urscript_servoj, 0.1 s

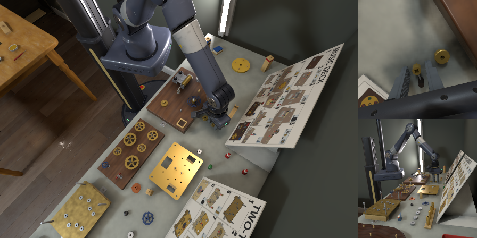R joints 34 55 79 0 45 98, 479 -283 13, 1 0 -100, -74 67 -1, 30. Torso joints 505. Base. Camera 470 -598 720, -18 39 -90, 96 27 -8
servoj([0.5945, 0.9658, 1.3755, 0.0020, 0.7915, 1.7145])
rq_move(186)
set_torso([0.505])
set_base([0.000, 0.000, 0.0000])

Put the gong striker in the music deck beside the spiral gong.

servoj([0.5959, 0.9662, 1.3731, 0.0017, 0.7945, 1.7133])
rq_move(237)
set_base([0.000, 0.000, 0.0001])
